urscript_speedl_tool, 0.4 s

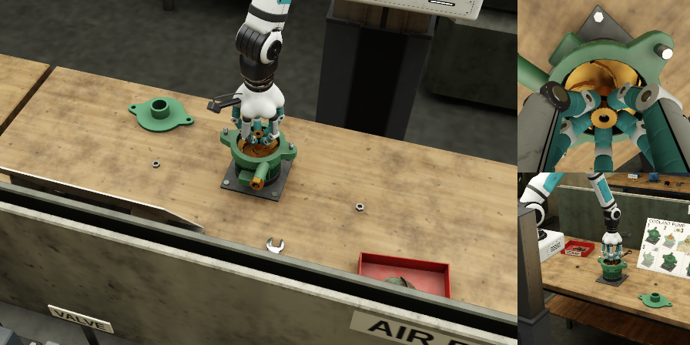R 6 957 923, 0 100 0, 52 0 86, 21, tips 0 -18 146, 18 -5 146, 11 15 146, -11 14 146, -17 -6 146. Base. Camera 1090, 1 76 65, 100 -1 0

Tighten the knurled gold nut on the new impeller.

speedl(in_tool([0.000, 0.001, -0.003, -0.01, 0.00, -0.07]), a=5)
rq_move(243)
set_thumb([0.000, -0.023, 0.010])
set_index([0.031, -0.013, 0.019])
set_middle([0.018, 0.027, 0.017])
set_ring([-0.018, 0.031, 0.019])
set_little([-0.036, -0.009, 0.019])
set_base([0.000, 0.000, 0.000])
